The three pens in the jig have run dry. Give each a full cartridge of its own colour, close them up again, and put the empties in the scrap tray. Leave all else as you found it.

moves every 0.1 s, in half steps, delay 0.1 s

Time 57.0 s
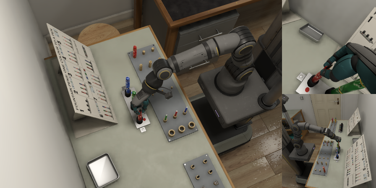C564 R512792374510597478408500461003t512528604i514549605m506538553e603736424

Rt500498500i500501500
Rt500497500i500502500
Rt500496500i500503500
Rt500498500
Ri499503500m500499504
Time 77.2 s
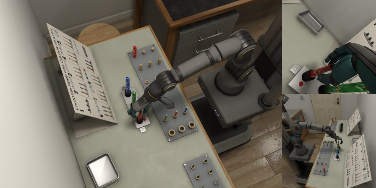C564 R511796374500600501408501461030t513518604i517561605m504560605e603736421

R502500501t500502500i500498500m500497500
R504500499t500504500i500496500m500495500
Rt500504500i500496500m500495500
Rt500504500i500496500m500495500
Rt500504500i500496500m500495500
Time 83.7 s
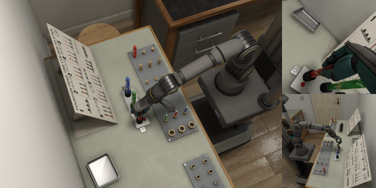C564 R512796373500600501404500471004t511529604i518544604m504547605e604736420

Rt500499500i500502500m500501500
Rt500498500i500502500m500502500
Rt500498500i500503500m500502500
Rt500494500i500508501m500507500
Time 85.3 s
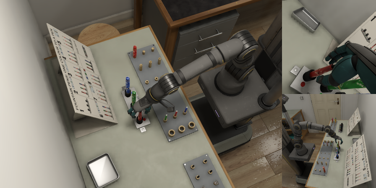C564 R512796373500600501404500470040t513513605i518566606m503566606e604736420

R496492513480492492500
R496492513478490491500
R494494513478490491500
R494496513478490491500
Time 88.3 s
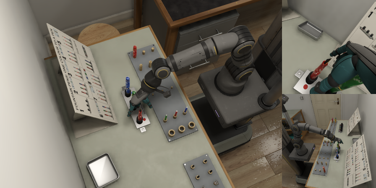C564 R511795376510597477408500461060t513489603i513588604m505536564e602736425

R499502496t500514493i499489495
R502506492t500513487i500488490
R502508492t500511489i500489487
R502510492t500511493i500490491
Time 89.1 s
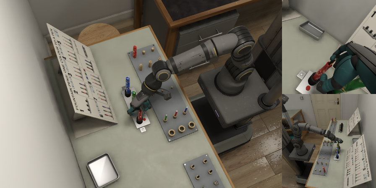C564 R512796374510597477408500461025t513514591i513567592m505537562e602736424

Rt500504499i501495498m500500498
Rt500500501i500498500m499500500
Rt500499500i500499500
Rt500500501i500499501m500500501
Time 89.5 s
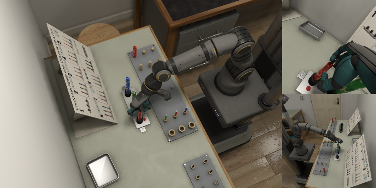C564 R511797374510597477408500461021t513516591i514562591m505537562e601736424

R502498501t501503500i501496501
Rt501504500
Rt501505500i501495500
Ri500495500
Ri500495500
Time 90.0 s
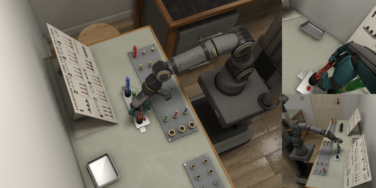C564 R512796374510597477408500461015t514519591i515558592m505537562e602736424

Rt500502500i500495500
Rt500503500i500495500
Rt500503500i500495500
Rt500504500i500495500
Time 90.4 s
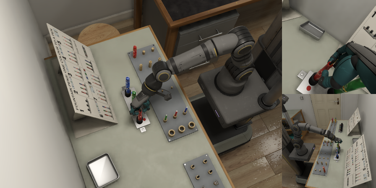C564 R512796374510597477408500461009t514523591i515552592m505537562e602736424

Rt500504500
Rt500504499i500500499
hold
Rt500499499i500497499
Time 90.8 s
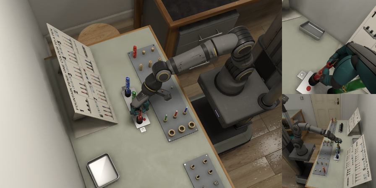C564 R512796374510597477408501461003t514528591i515550592m505537562e602736424

Rt500502498i501492497m500500499
Rt501507496i502489495m500500497
Rt501510495i502488493
Rt501509496i502489494m500500497
Rt501510496i501489494m500500497
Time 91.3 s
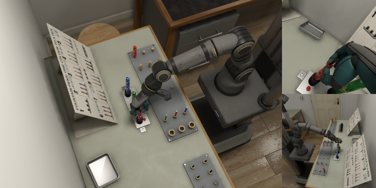C564 R511797374510597477408500461002t515528590i517548592m505537560e602736424

Ri497489494
Rt502510496i497490494m500500497
hold
R499496504
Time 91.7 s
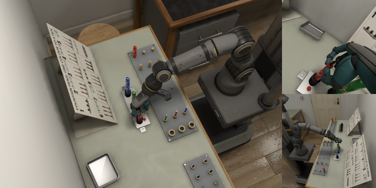C564 R512796374510597477408500461001t513528590i519547592m505537556e602736424

R498492506t503510495m500500498
R498490506
R498486506
hold
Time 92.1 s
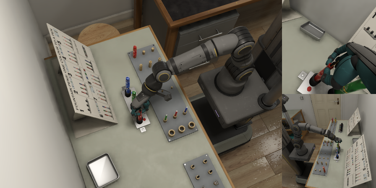C564 R512796373510597477408501460001t513529590i517547593m505537554e602736424

Rt503509495i501488492m500501499
hold
hold
hold
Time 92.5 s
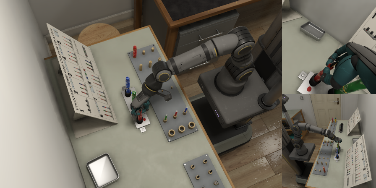C564 R512796373511597477408501460001t515529590i516547593m505538553e602736424

Ri502490494
Rt501507497i502490495
Rt501500506i499501506m500500502
Rt498483515i497522513m500499505
Rt495468514i497538510m500499507
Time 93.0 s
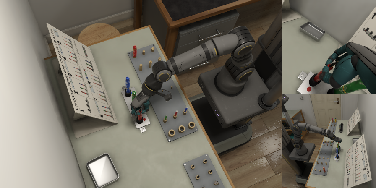C564 R512795373510597477408500461000t517529592i516547595m505538553e602736424

Rt498466506i498536502m500500505
Rt498476499m500500505
Rt499487498
hold
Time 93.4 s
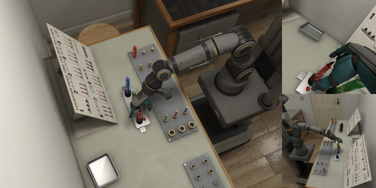C564 R512794374510597477408500461053t514495605i513585605m505537560e602736424

hold
hold
hold
hold
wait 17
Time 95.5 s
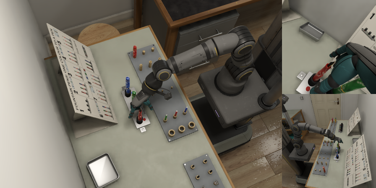C564 R512794374510597477408500461059t513490603i513586605m505537562e602736424

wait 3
R499502502t500510501i500495500
R497502503t500515501i500489500
R496504505t500516501i500489500
R496504505t500514500i500493499
Rt500513500i500493499
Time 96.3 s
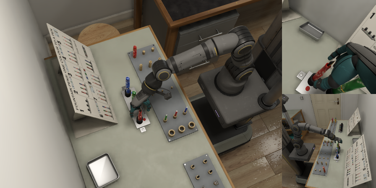C564 R511795374510597477408500461038t513505604i513574606m505537562e602736424

Rt500512500i500489500
Rt500509500i500488500
Rt500499500i500498500
Rt500507499i501492499m500500499
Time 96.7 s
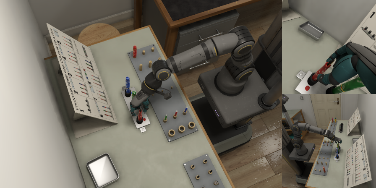C564 R511795375510597477408500461019t513518604i513563605m505537562e602736424

Rt500502500i500496500m500500501
Rt500504499i500494499m500499500
Rt501510498i501489498m500500498
Rt500501500i500498500m500501500
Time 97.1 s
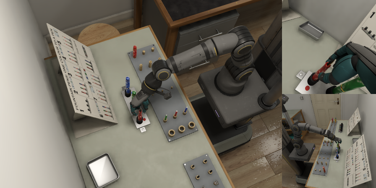C564 R511795375510597477408500461013t513521604i513557605m505536562e602736424

Rt500506499i500494499m500500499
Rt499495501i499506501m500500502
Rm500500501
hold
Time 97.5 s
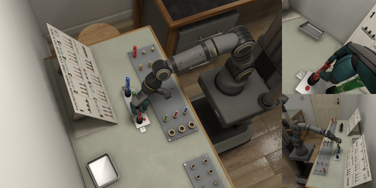C564 R511795375510597477408500461009t513524604i513555605m505536562e602736424

hold
Rt500503500i500498500
Rt500505500i500496500
Ri500496500
Rt500504500i500496500
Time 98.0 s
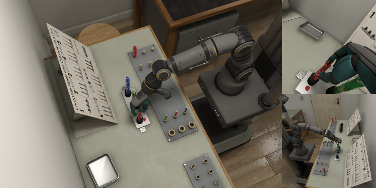C564 R511795375510597477408500461011t512523604i513556605m505537562e602736424

Ri500496500
Rt500503500i500496500
Rt500503500i500495500
Rt500503500i500495500
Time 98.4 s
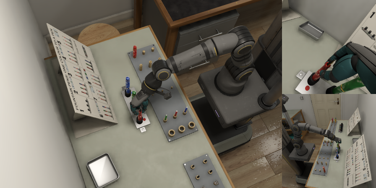C564 R511795375510597477408500461005t513527604i513552605m505537562e602736424

Rt500499500i500498500
Rt501505499i501495498m500500499
Rt501511497i502490496m500500497
Rt502515495i503487495
Ri502487495m500500497
Rt502514495i502486495m500500497
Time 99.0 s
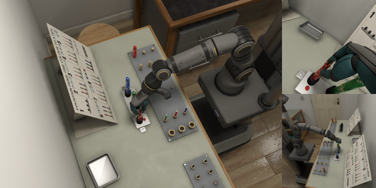C564 R511795375510597477408500461001t513529604i514549605m505537560e602736424

hold
Rm500500497
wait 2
Rm500500498
R500500500
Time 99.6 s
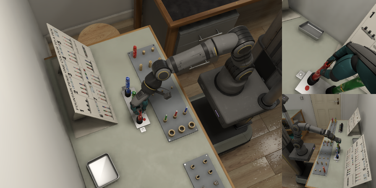C564 R511795375510597477408500461001t513529604i514548605m505537555e602736424

hold
Rm500501498
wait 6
R501500498
R501500496
hold
hold
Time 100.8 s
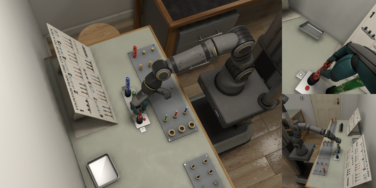C564 R511795375510597477408500461001t513529604i514549605m505538552e602736424

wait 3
R501496498t504514495
R498494499
R498492499
hold
hold
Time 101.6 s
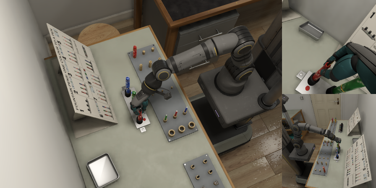C564 R511795375510597477408501461001t512529604i514549605m505538552e602736424

hold
R500492500
R500488500
hold
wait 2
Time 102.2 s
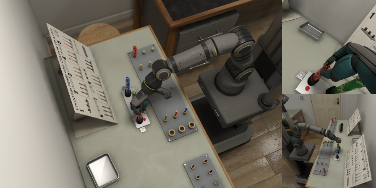C564 R511794374510597477408501461001t512529604i514548605m505538552e602736424

hold
Rt505517494i502484493
Rt506523490i503478489
Rt506524489
Rt506525489i504477488
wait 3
Rt507530484i506471484
Rt507532482i507470482
hold
Ri507469481
hold
hold
R500492500
R500490500
hold
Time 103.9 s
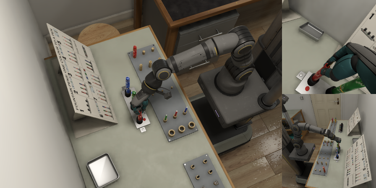C564 R511794374510597477408501461000t512531604i513547605m505538552e602736424

hold
R499492502
hold
Rt509532482
hold
hold
R499490502
R499488502
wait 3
R499486502
R499484502
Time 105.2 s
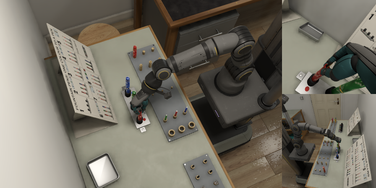C564 R511794374510597477408501461000t512530604i514547605m505538552e602736424

hold
hold
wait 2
R499486502
R499484502
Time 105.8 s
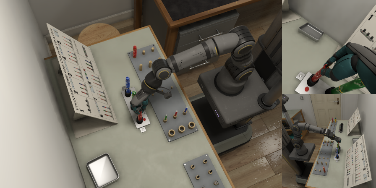C564 R511793374510597477408501461000t512530604i514547605m505538552e602736424

hold
R499484502
hold
Rt510533481i507470482
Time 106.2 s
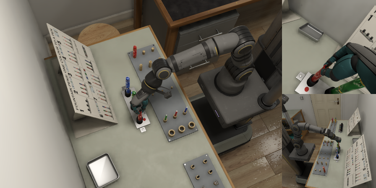C564 R511792374510597477408501461000t512530604i514547605m505538552e602736424

Rt506530484i506472484
Rt500523490i504479490
Rt495514495i502486495m500500499
R502502501
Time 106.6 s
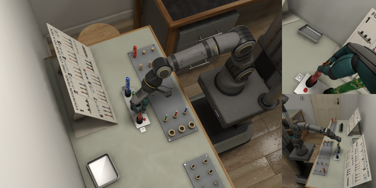C564 R511791374510597477408500461000t522531604i514547605m505538552e602736425

Rt495515494i503486494
Ri503485493m500500501
hold
Rt499514495i502486494
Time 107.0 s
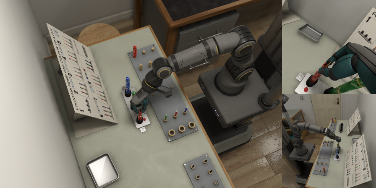C564 R511791374510597477408500461000t517530604i514548606m505538552e603736425

Rt499512496i501488496
Rt499510497i501490497
Rt499509497i501491497
Rt499508498i501492498
